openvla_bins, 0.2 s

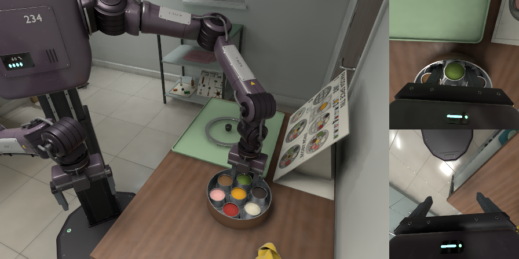R -278 179 683, 1 79 61, 91 -27 33, 110. L 162 167 844, 1 79 61, 89 27 -36, 56. Base. Camera 689, -1 -79 -61

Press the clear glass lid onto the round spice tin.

128 128 128 128 128 128 255 128 123 125 128 128 128 131 128 128 128
